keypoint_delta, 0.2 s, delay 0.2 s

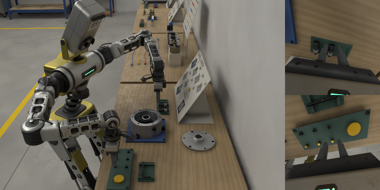R -136 849 962, 0 100 0, -4 0 -100, 30. L 72 854 1495, 0 100 -1, 4 1 100, 31. Base. Camera 912, -1 48 87, 100 2 0

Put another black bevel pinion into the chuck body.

R500500500499500495500500504 L501529500 B500500500
